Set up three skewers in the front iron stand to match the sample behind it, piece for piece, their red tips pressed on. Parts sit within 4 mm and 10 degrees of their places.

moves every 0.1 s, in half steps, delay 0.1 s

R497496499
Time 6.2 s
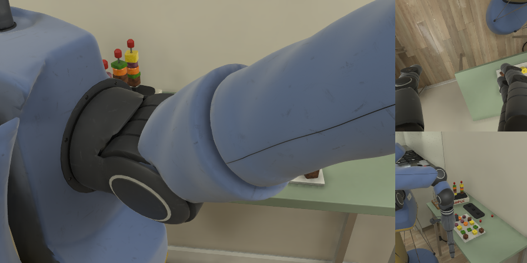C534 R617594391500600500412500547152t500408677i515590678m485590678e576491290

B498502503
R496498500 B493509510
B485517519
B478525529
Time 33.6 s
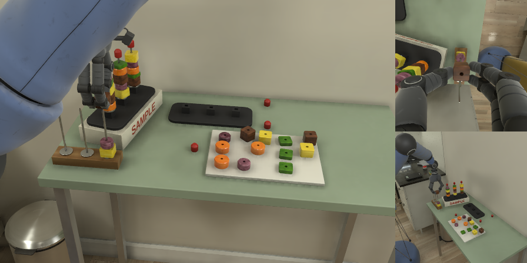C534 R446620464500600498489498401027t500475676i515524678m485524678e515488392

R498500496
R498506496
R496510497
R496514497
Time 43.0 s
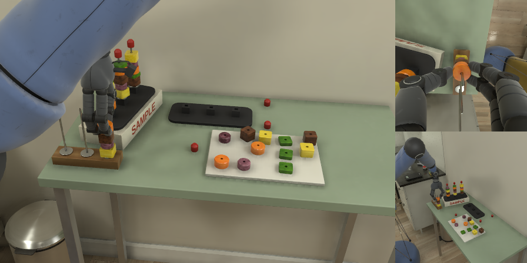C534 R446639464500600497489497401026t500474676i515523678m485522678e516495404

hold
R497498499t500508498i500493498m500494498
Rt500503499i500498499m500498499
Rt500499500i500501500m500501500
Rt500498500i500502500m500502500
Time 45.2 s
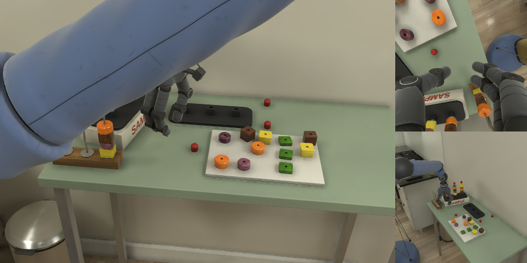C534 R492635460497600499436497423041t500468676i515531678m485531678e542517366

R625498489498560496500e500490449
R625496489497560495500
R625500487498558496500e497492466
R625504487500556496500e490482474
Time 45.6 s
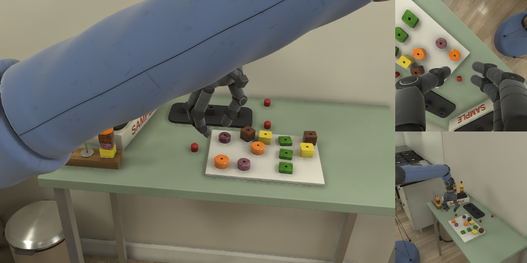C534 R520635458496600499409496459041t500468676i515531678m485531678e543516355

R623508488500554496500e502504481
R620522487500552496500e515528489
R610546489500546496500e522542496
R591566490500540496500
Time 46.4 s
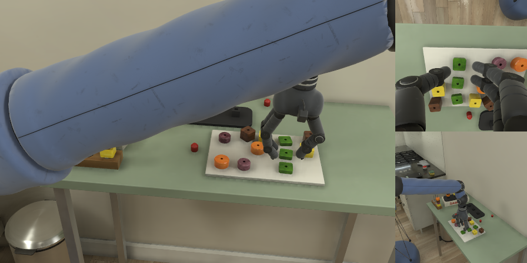C534 R557654455497600500402497517041t500468676i515531678m485531678e549528353

hold
hold
R502516499502498499500
R504534498502496499500
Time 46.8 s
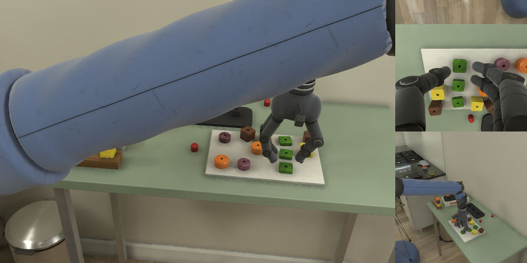C534 R557654455498600500401498517041t500468676i515531678m485531678e549529353

R503536496
R499526498
R497510499
Rt500499501
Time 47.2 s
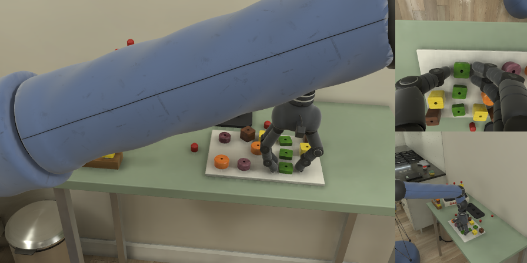C534 R558661455499600501401498516040t500468676i515531678m485531678e550532354

hold
Rt500499501
Rt500502501i500496500m500496500
Rt500510501i500489500m500489500
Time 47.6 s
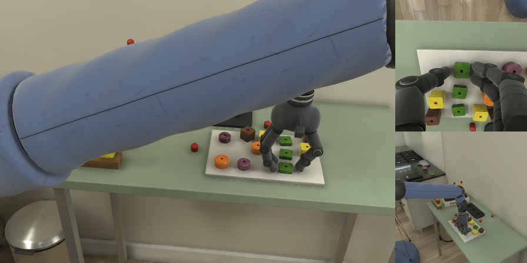C534 R558661455499600500401499516040t500468676i515531678m485530678e550532354

Rt500502500i500498500m500498500
Rt500506499i500496499m500497499
Rt500506498m500498499
Ri500496499m500496499
hold
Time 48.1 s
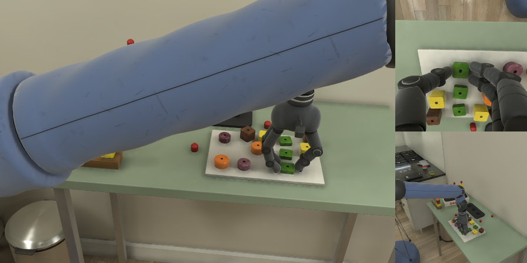C534 R559661455500600500401500516031t500472676i515525678m485525678e550532354

hold
R495478498
R490446498
R479410501501498502500
R458392500501494502500
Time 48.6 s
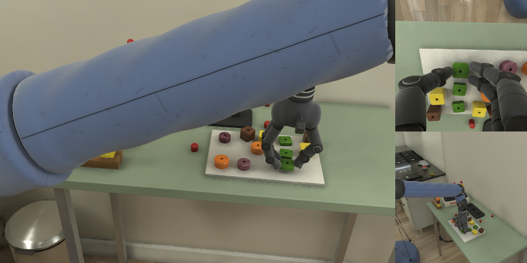C534 R557654455499600501401498515030t500472676i515525678m485525678e548526352

R435396502500482500500e472442498
R416410505498468501500
R401428505498458501500
R391442508499452503500
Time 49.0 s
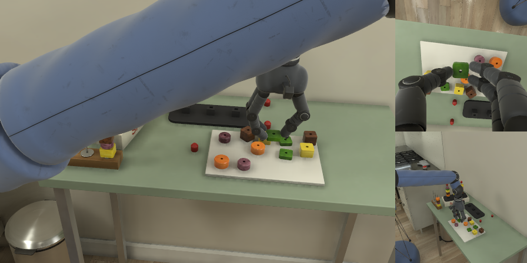C534 R542633456499600501400499498030t500472676i515525678m485525678e541513351

R385456506499448503500
R381464506499446503500
R379472507498444501500
R376478509501442502500
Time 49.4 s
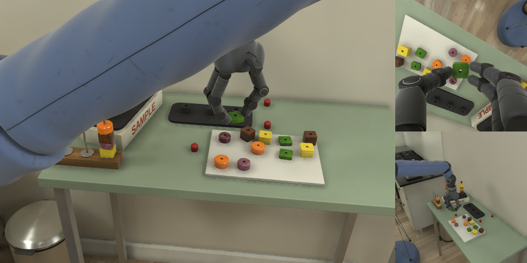C534 R517624458499600500409499459030t500472676i515525678m485525678e536504356

R376482509501440502500e475466541
R376486506499440503500e470464548
R375490507499442503500e470468552
R376494509500444504500e469472555
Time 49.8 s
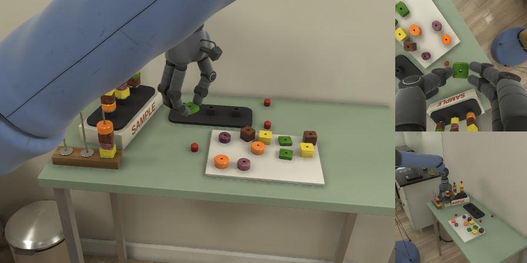C534 R490621460500600498435499424030t500472676i515525678m485525678e527494367

R375496507500446504500
R375498507501448502500
R377498508501454502500e468484567
R384498507500460504500e488510568
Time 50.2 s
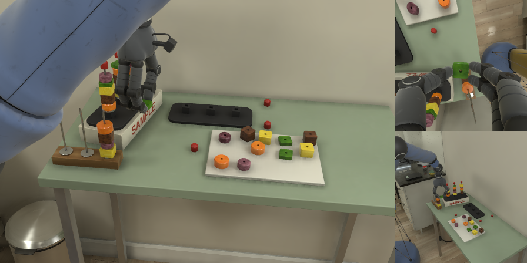C534 R464621462502600498470499404030t500472676i515525678m485525678e516486382

R409504504500472504500e496516557
R439510502502482504500e504522545
R466508498e512524525
hold
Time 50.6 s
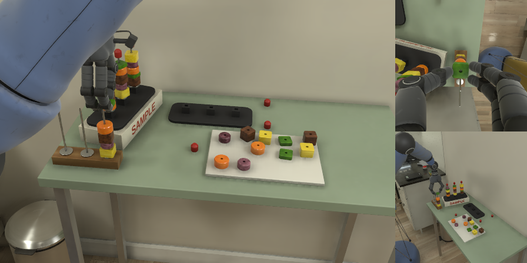C534 R447623463501600498489498401030t500472676i515525678m485525678e515488393

R495498498499500503500
hold
hold
R499506498
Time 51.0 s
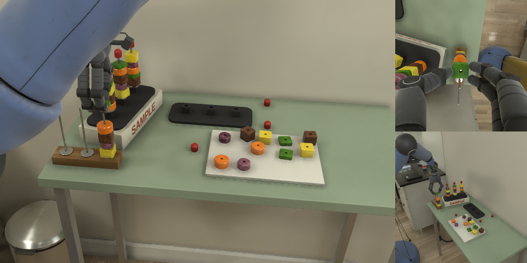C534 R446623463500600498489498401030t500472676i515525678m485525678e515488393

R500514500
R500528500
R499538498
R498540496
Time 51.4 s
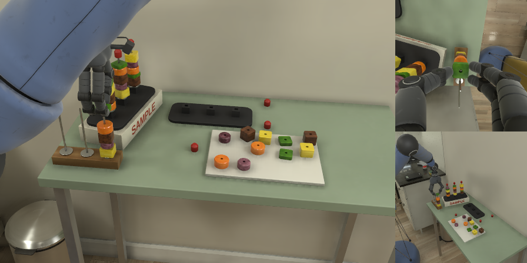C534 R446628463500600498489498401030t500472676i515525678m485525678e515491397

R497534499
R496520497
hold
hold
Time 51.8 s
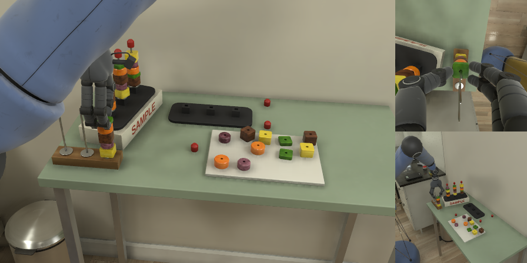C534 R446635463500600498489498401030t500472676i515525678m485525678e516493400

hold
Rt500503499i500498499m500498499
Rt500501500i500499500m500499500
Rt500499500i500501500m500501500
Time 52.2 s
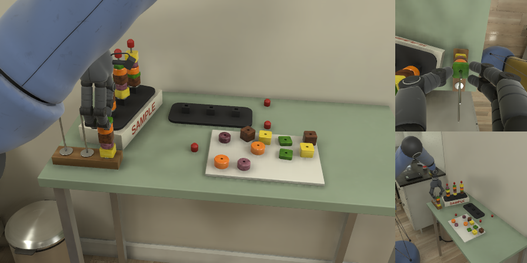C534 R446634463500600498489498401031t500472676i515525678m485525678e516493400

Rt500498500i500502500m500502500
Rt500496500i500503500m500503500
Ri500503500m500503500
Rt500498500i500503500m500503500
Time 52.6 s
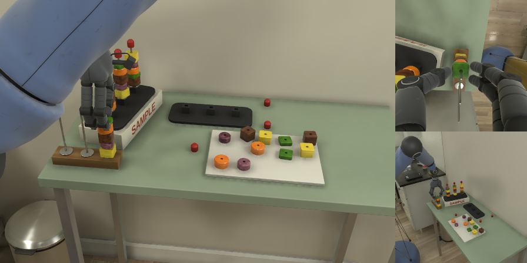C534 R446634463500600498489498401037t500468676i515528678m485528678e516493400

Ri500503500m500503500
R499492498
R500470500
R510446502
R548446512
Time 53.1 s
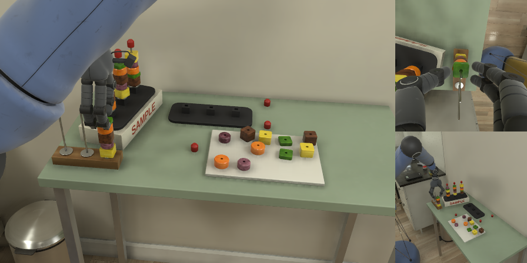C534 R447630464500600498489498401040t500468676i515531678m485531678e516491396

R589462524
R614484530e544532457
R619502532e539536470
R615518532e532534483
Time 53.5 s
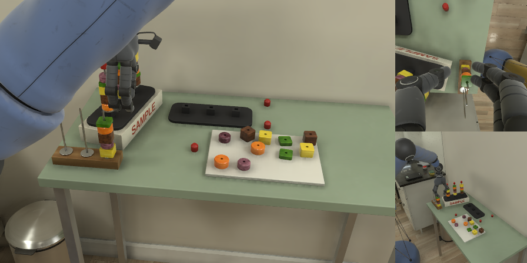C534 R467624469498600498489498401041t500468676i515531678m485531678e525496385

R610530531498500496500e527534496
R604548528
R594568524
R573588518
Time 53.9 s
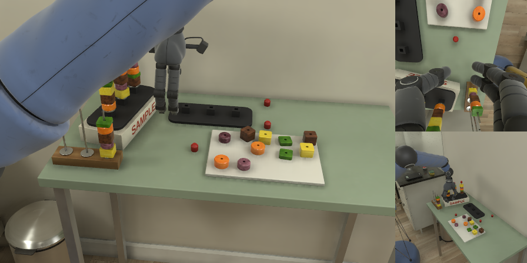C534 R491633476498600496489496401041t500468676i515531678m485531678e531505386

R550600512501500497500
R524590504
R508566498501500497500
R498534496
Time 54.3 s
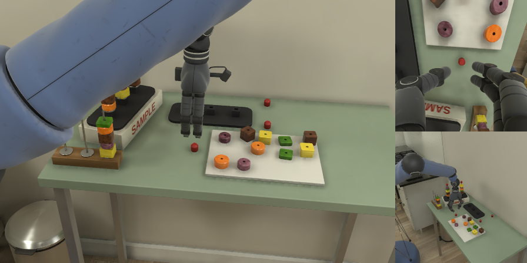C534 R501653479499600495489495401041t500468676i515531678m485531678e534513392

hold
hold
hold
R499518498t500503500i500496500m500496500
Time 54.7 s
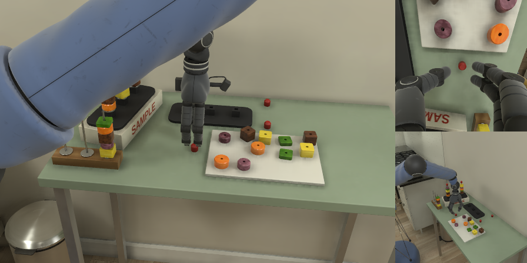C534 R501656479499600496489496401041t500468676i515531678m485531678e534514393

R499536498t500511500i500489500m500489500
R499536498t500502500i500498500m500498500
R499526498t500501500i500498500m500498500
R498514496t500500501i500499500
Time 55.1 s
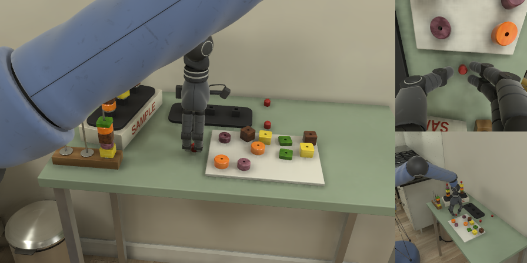C534 R501663479499600496489496401029t500473676i515525678m485525678e535517396

Rt500505499i500496499m500496499
Rt500506499i500495499m500495499
hold
hold
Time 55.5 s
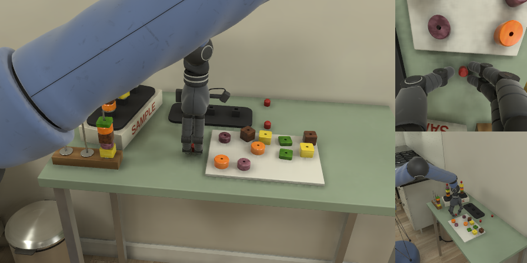C534 R501664479500600497489496401022t500477675i515522677m485522677e535518396

Rt500505499i500497499m500497499
Rt500511497i500492498m500492498
Rt500517493i500486495m500486495
Rt500515494i500487496m500487496
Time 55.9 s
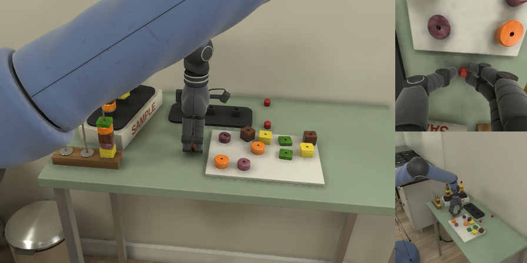C534 R501664479499600496489496401009t500485674i515517676m485517676e535518396

R497488499t500513495i500488496m500489497
R497464499i500488496
R495434498t500513495i500487496
R486402493i500486495m500489496
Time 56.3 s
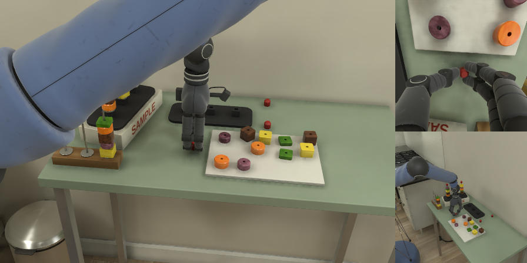C534 R501659479499600496489496401005t500487673i515515676m485514676e535514393

R472384491t500514494
R452384488
R431392482
R412412478e473456491
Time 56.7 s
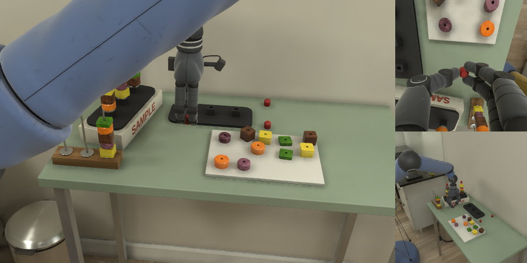C534 R493636476500600497489497401005t500487674i515515677m485514676e529502385

R396432472e472464502
R386452470e470468512
R378468467e468470522
R375482466e466474532
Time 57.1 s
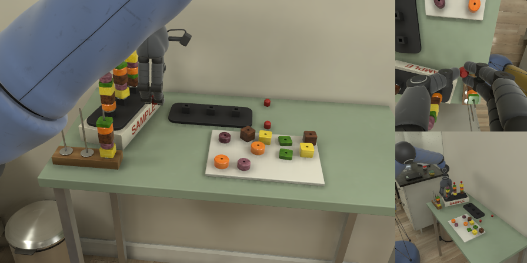C534 R470622471500600497489497401005t500487674i515515677m485514676e522493387

R382492467e468480535
R408504475e476490534
R439510483e489500528
R469508490e501508515
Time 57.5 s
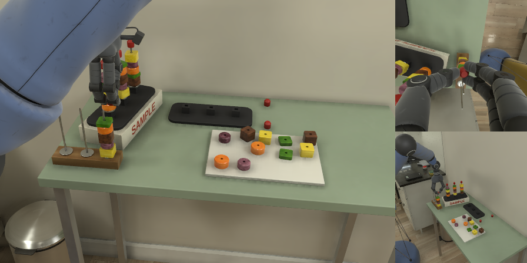C534 R449622465501600496489497401005t500487674i515515677m485514676e514488394

R489500496499500503500e508510503
R496498497
hold
hold
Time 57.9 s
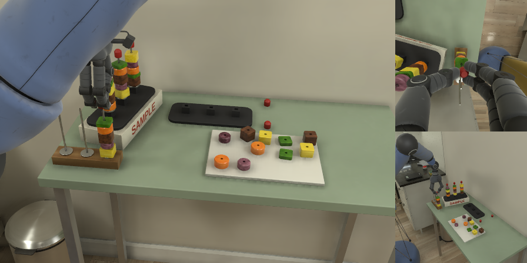C534 R446623464500600496489496401005t500487674i515515677m485514676e515489394

R497498499
R499500503494500496500e492502524
R498504505489500492500e480502545
R495512504492500493500e493514541
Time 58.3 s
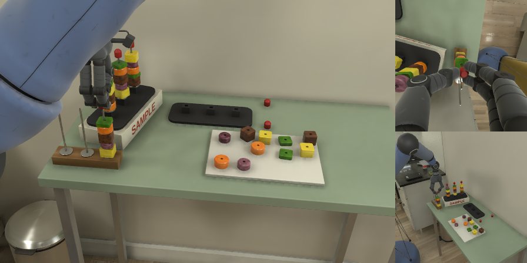C534 R446623465503600492489492401005t500487674i515515677m485514676e512488399

R497514499e511526523
R501514497e515522513
R500518496e511518513
R498522496
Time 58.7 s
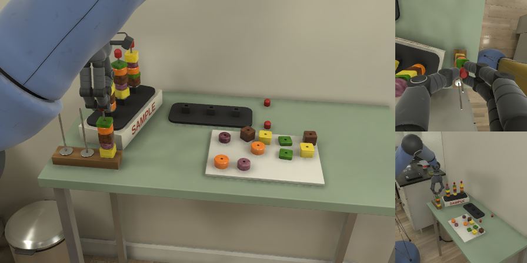C534 R446626465504599491489491401004t500487674i515514676m485513675e513491403

R498526496
Ri500491497m500487495
hold
hold
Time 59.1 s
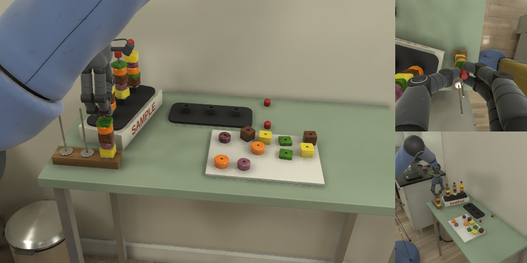C534 R446629465504599490489491401003t500488674i515512676m485514676e513493404

hold
R497504499
R497508499
R499508498
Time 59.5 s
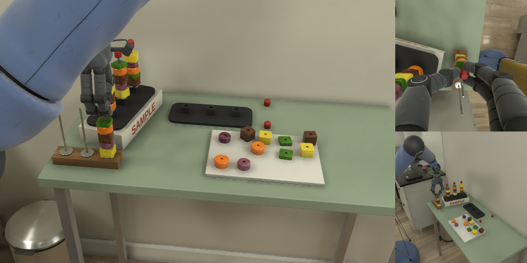C534 R446629465504599490489491401002t500488673i515512675m485514676e513493405

hold
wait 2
R498498496
R498490496
R496484497
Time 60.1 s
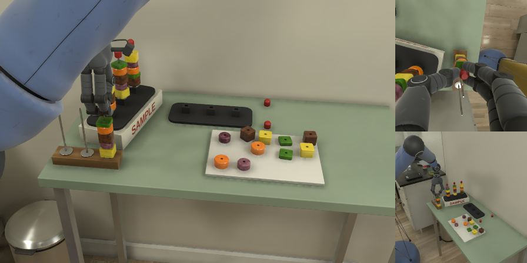C534 R447629465504599490489491401003t500488674i515512676m485514676e513493404

R496478497
R496482497
Rt500512495i500491497m500487495
hold
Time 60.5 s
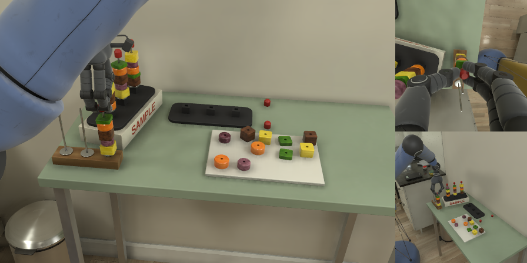C534 R446626465504599491489491401003t500488674i515512676m485514676e513491403

hold
Rt500512495i500492496m500489495
Rm500489496
R498490496t500510496i500493497
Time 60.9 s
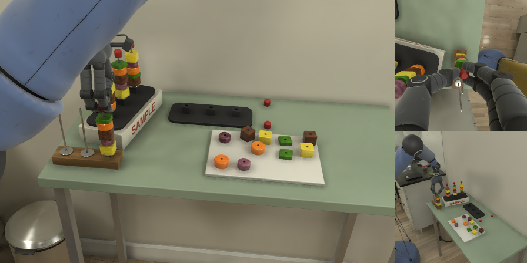C534 R446626465504599491489491401003t500487674i515512676m485514676e513491403

R499476498m500490496
R500460500i500494497
R504448505t500509496
R516450515
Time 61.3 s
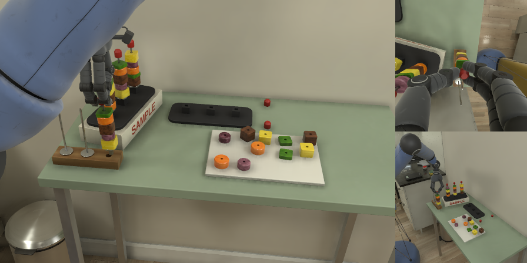C534 R447619466504600491489491401003t500487674i515512676m485514676e513488398

R534468530
R550484545
R564492556
R572496563e508516516
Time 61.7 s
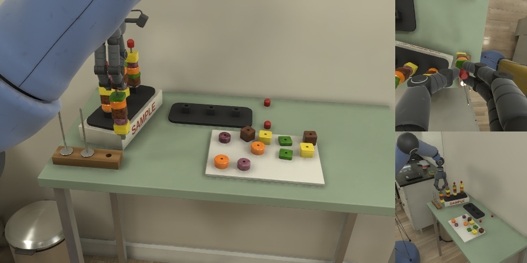C534 R458615475503599490489491401003t500487674i515512676m485514676e513488397

R573496565
R573496565
R573496565
R573496565
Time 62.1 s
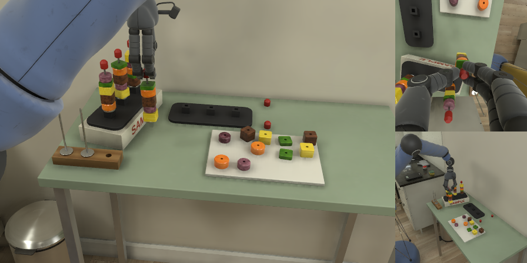C534 R475615490503599490489490401003t500487674i515512676m485514676e512490402

R575498564
R575496564
R573496565
R572496563
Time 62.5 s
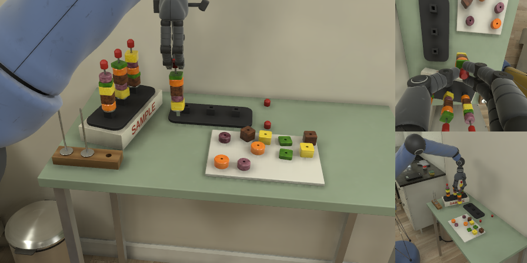C534 R492615505503599490489490401003t500487674i515512676m485514676e509492409

R572496563e488522548
R569496560e504538549
R561500553e507542548
R549504543
